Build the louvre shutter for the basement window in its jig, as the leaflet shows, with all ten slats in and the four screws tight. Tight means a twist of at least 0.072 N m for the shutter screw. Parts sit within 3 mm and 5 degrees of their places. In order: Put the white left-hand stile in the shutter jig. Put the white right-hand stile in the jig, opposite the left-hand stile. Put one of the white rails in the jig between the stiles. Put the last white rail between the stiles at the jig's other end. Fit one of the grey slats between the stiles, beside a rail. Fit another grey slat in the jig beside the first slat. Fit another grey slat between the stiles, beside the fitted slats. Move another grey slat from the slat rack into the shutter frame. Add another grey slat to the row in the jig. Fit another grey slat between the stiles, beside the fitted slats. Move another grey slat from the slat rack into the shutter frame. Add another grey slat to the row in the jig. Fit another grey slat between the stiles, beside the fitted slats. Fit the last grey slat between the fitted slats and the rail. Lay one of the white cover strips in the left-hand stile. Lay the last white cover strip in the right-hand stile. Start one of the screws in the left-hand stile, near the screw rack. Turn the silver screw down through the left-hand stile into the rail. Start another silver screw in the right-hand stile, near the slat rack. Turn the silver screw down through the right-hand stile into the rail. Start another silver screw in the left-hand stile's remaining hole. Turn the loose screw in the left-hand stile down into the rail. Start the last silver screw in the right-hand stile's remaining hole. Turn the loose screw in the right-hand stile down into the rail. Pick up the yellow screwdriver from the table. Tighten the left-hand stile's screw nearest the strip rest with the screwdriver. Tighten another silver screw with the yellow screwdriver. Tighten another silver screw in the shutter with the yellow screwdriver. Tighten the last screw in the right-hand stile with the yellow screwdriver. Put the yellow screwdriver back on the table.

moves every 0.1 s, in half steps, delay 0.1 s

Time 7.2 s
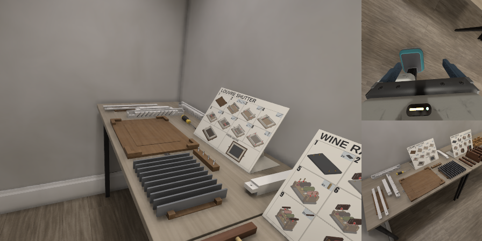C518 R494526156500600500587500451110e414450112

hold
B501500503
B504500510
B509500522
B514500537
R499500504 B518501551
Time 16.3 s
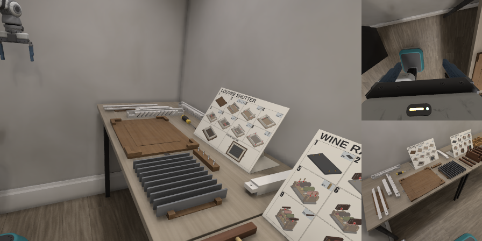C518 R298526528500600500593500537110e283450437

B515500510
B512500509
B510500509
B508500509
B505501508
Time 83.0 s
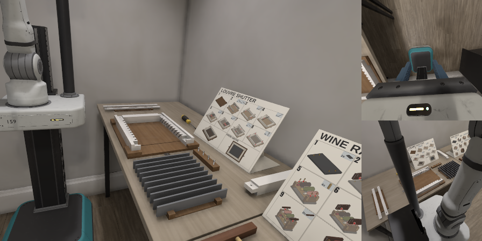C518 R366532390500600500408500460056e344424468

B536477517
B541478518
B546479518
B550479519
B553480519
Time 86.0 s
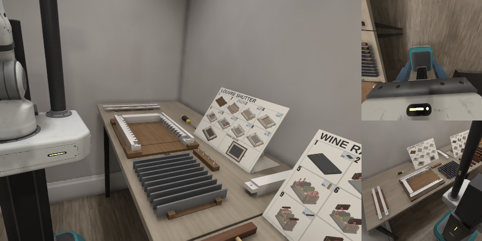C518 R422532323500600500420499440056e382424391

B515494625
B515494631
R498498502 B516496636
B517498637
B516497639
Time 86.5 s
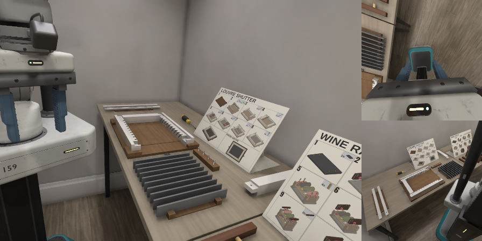C518 R446532333500600500437500422056e392424390

R496500499 B515499642
R494498499 B519504637
B519504635
B515499626
B518504620
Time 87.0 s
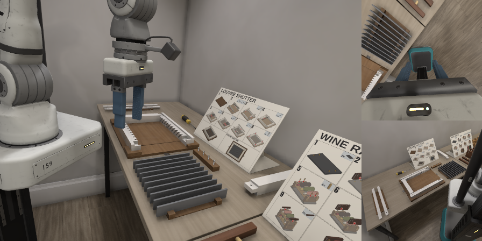C518 R478533362499600499471499404056e403424392

B520510610
B516504602
B515503604
R488494488 B517509593
B515510586
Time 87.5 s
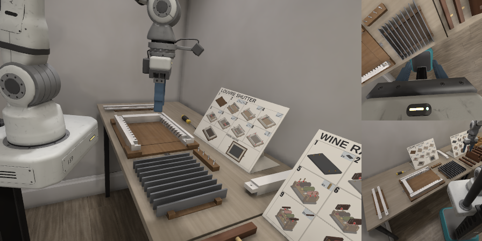C518 R490531388501600500501500400056e413424398

B511505580
B513509575
R502500502 B514514558
B511509546
B509508544
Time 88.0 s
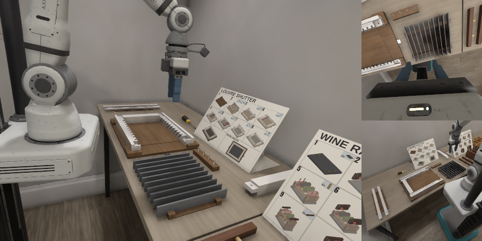C518 R499533423500600499530499405056e420424406

B507511538
B504511535
R500502500 B501511534
B501512528
B500513520
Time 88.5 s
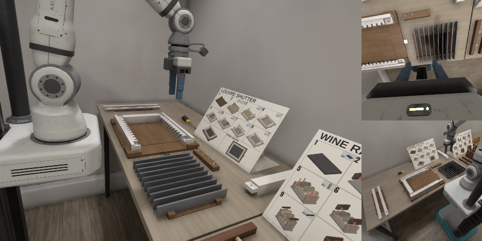C518 R499532432500600500541500409056e424424410

hold
R501498496
hold
hold
hold
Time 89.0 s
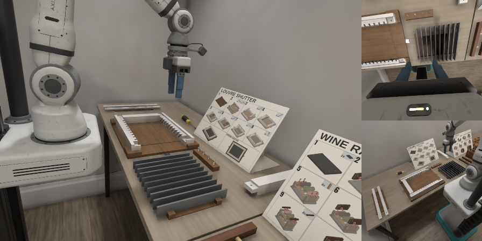C518 R499532435500600500542499409056e424424410

hold
hold
hold
hold
hold
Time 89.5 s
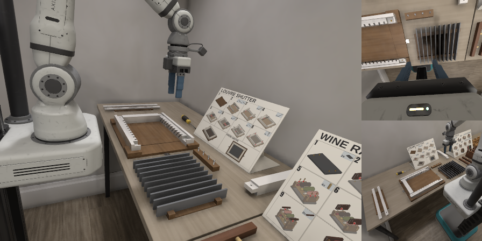C518 R499532435500600500542499409056e424424410

B500500500
hold
hold
hold
hold
hold
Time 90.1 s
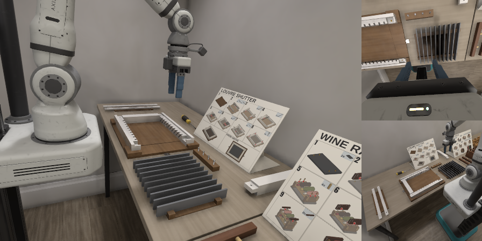C518 R499532435500600500542499409056e424424410

R500504500
R500514500e500516500
R500530500e500532500
R500542500e500544500
R500550500e504544501
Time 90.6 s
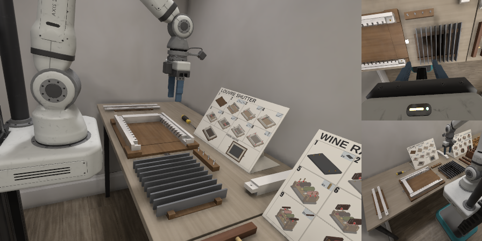C518 R499535435500600500542499409056e424427410

R500554500e507544503
R500550500e504544501
R500544500e500544500
R500540500e498544498
R500540500e498544498
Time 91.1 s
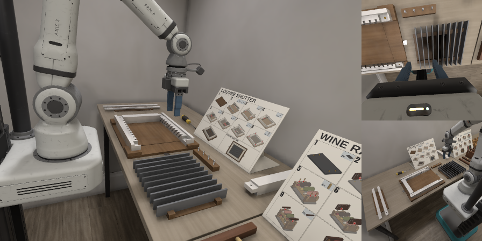C518 R499549435500600500542499409056e425439411

R500544500e500544500
R500542500e500544500
R500544500e500544500
R500542500e498544500
R500542500e498544500
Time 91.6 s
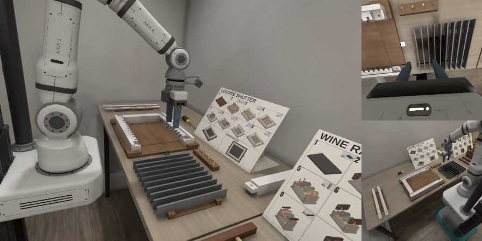C518 R499561435500600500542499409056e425450411

R500536500e496544499
R500524500e493536497
hold
hold
hold
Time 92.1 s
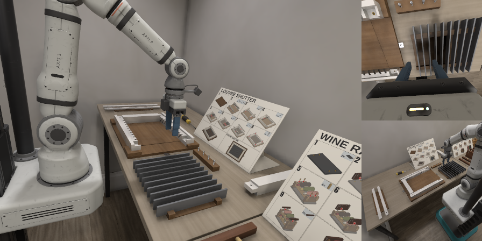C518 R499567435500600500542499409056e424459410

hold
hold
R515504491
R532506484
R552510474
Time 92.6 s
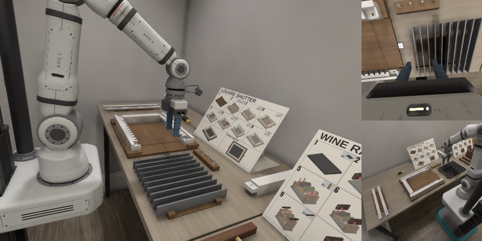C518 R501567434500600500542499409056e425459410

R566510470
R579514463
R586514460
R588514458
R588514458
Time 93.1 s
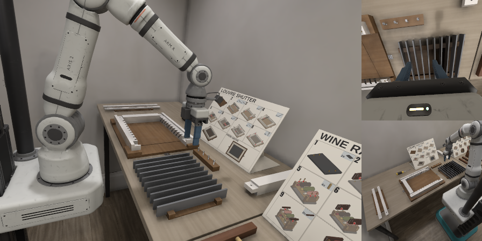C518 R520570425500600500543500409056e440462412

R588514458
R590514457
R588512456500498498500
R588512458
R587514462
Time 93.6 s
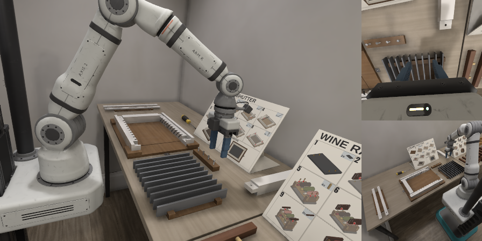C518 R542574413500600500543500410056e459469410

R588514468500500500500
R587514476
R589512486
R589512500
R589512510
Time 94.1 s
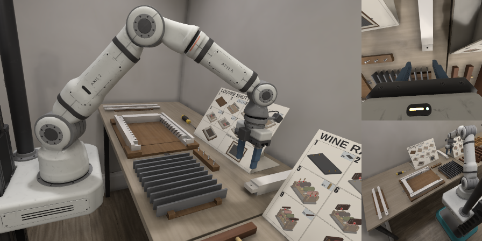C518 R563577406500600500543500410056e477481407

R589512520
R590510528
R590512535
R586514535
R568524530
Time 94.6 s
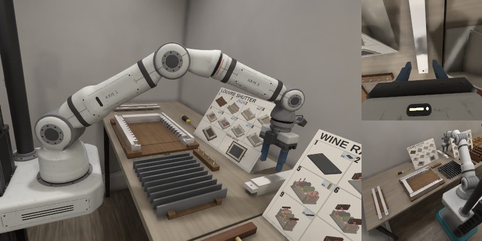C518 R586580412500600500543500410056e496501409

R551534523
R529536515
R516532507
R507518503
hold
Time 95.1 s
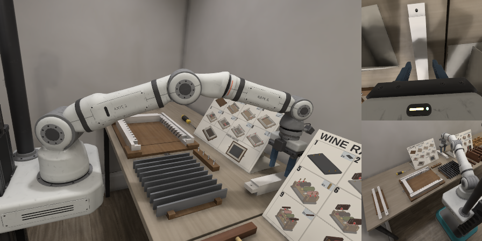C518 R598588417500600500543500410056e506519412

hold
hold
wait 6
R500508498
R500518500
R500530500
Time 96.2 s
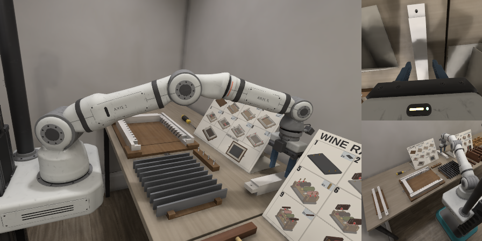C518 R598589417500600500543500410056e506520412

R500538500
R498540500
R500538500
R500528502
R500520500
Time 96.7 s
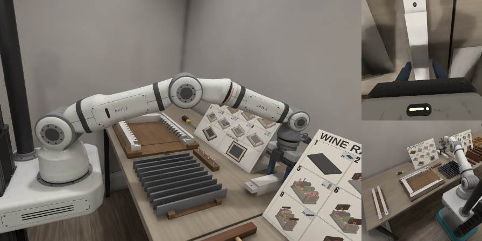C518 R598598417500600500543500410056e507522412

R500510500
hold
R500500500
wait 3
R500500500500500500460
R500500500500500500460
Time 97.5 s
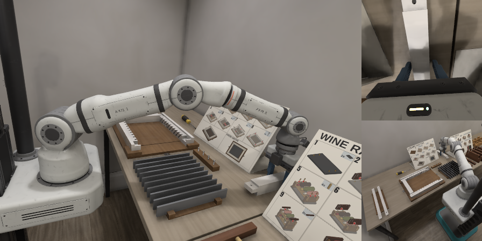C518 R599601417500600500543500410056e508523412

R500500500500500500460
R498498500500500500460
R498498500500500500460
R500498500500500500490
R500498500500500500490
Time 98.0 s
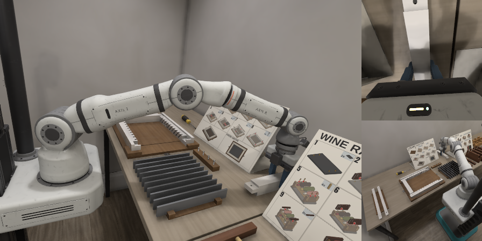C518 R598601417500600500543500410040e507523412

R500498500500500500490
hold
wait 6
R498496498
hold
hold
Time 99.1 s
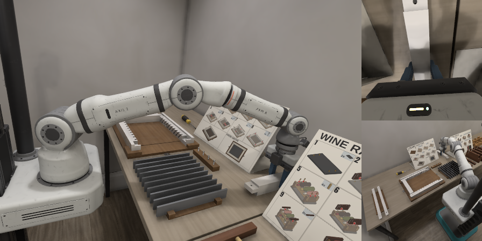C518 R598601417500600500543500410040e507523412

hold
R500482500
R500462500
R496442499
R487432496
R470436489
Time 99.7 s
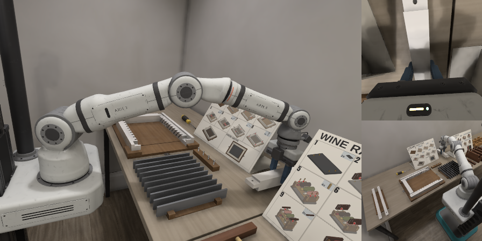C518 R598594417500600500543500410040e506520412

R452450480
R432470470
R416484464
R408492462
R406494462
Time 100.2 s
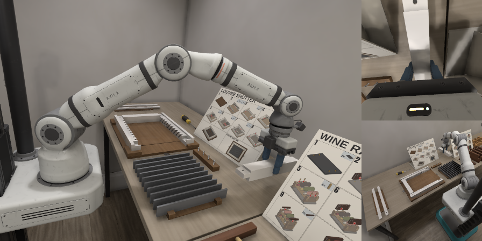C518 R584584411500600500543500410040e495500409

R409494468
R411494478
R412494487
R414494499
R419494513
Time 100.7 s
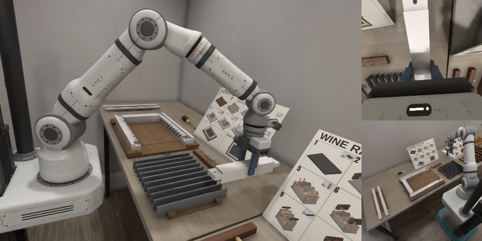C518 R563583405500600500543500410040e478482406

R421494524
R423494536
R425494546
R427494558
R431494567
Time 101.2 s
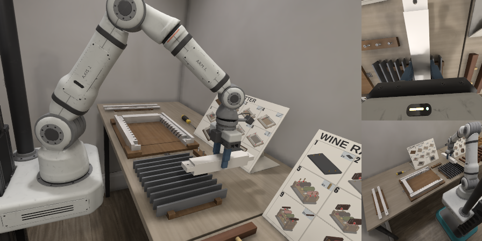C518 R541582412500600500543500410040e463471409

R432494571502498500500
R432494573
R432492573
R434492573
R434494573
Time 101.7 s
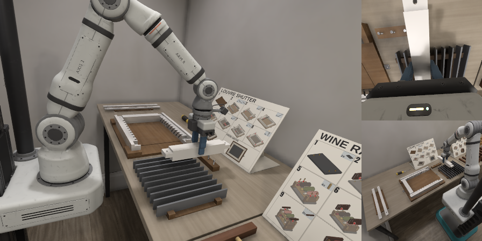C518 R523581431501600500544500410040e450466415

R434494573
R434494575
R432494575
R432494575
R434496575
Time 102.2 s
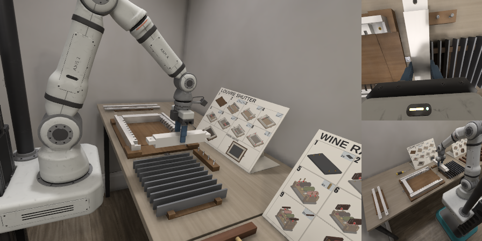C518 R506579450501600500544500410040e440463419

R437500577
R442508573500498502500
R456522563
R472534548
R487540527
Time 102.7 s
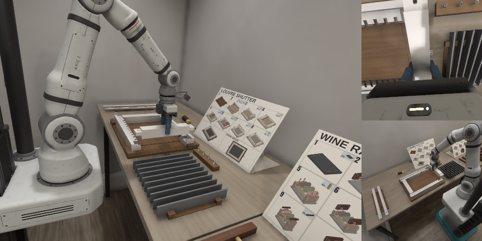C518 R491581468501600500545500411040e435463424

R494534511502500500500
R498520502
R500506500
hold
hold
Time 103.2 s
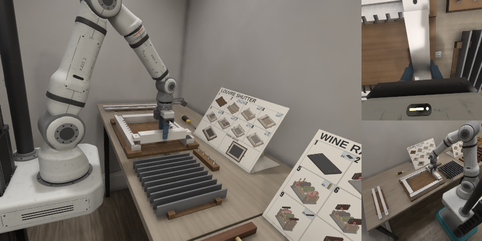C518 R489588472501600501545500411040e439464429

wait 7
R500500500
R500504500
R500504502498500500500
R500504502
R502504502
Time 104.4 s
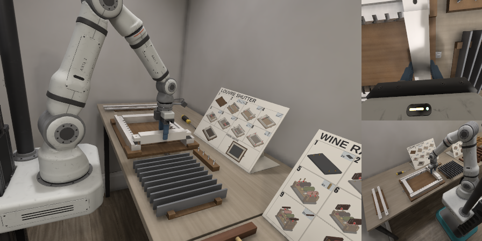C518 R489589472500600500545500411040e439465429

R502504500
R500504500
R500504500
R500504500
R500504500
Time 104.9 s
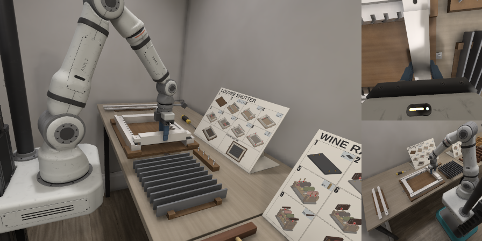C518 R490590473500600500545500411040e440465430

R500504500
R500504500
R500504500
R500504500
R500504500
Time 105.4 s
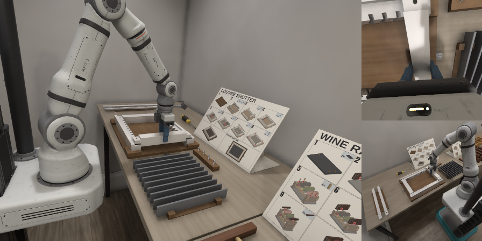C518 R490592473500600500545500411040e441465431

R500504498
R500504500
R500504500
R500504500
hold
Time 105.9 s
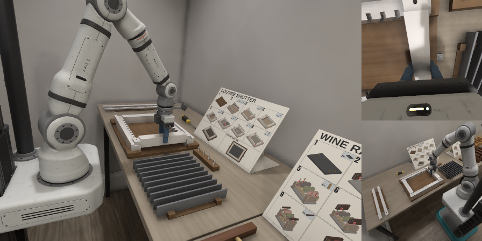C518 R490593473500600500545500411040e442466432

R498504500
R498506502
R498508502
R500498500500500500500
R498498502
hold
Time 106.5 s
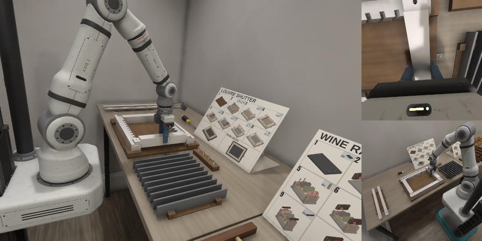C518 R490593473501600499545499411040e442466432

R500500500
hold
hold
hold
R498498500
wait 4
R500498500502500502500
R500500500
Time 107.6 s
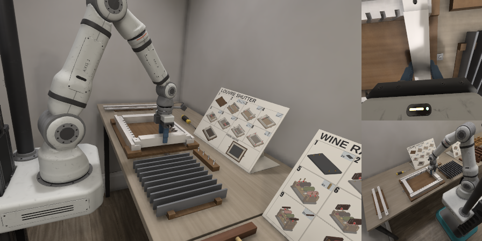C518 R490593473501600499545499411040e442466432

hold
R500500498
R500500498502500502500
R500502498
R500502500500500500500
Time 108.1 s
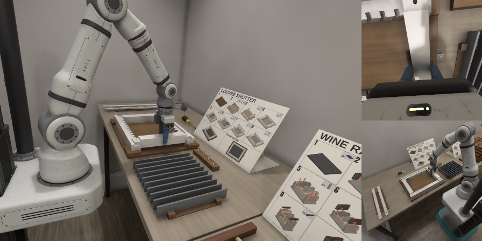C518 R490594473499600501545501411040e442466432

R500502500
R500502500
hold
R500502500
R500502500
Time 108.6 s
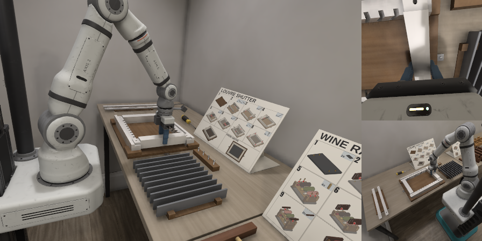C518 R490595473499600501545501411040e443466432

R500502500
R500502500
R500502500
R500502500
R500502498
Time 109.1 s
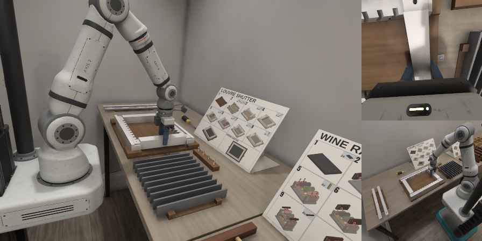C518 R490596473499600501545501411040e444467433

R498502498498500498500
R498502500
R500502500
R500502500
R500502500
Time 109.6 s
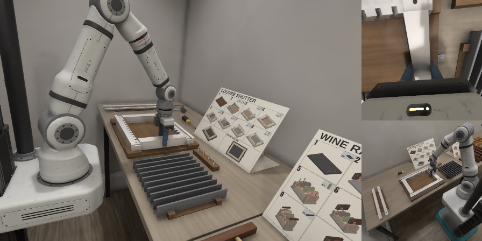C518 R489596472500600500545500411040e444467433

R500502502
R500502500
R500502500
R500502500
R500502500
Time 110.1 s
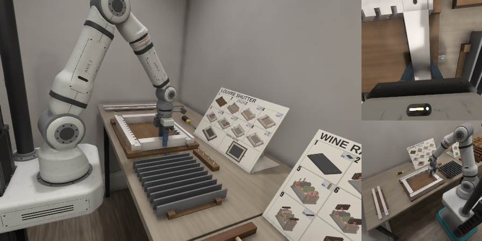C518 R489597473500600500545500411040e444467434

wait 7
R500498500500500500500
hold
hold
hold
R500500500500500500514
hold
hold
hold
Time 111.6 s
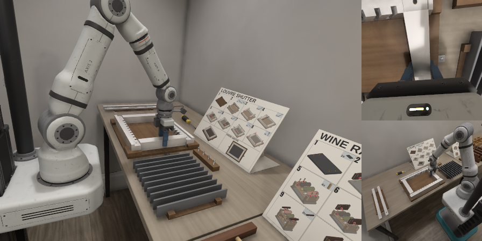C518 R490597473500600500545500411043e444467434

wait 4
R500500500
R500502500
hold
R500500500
hold
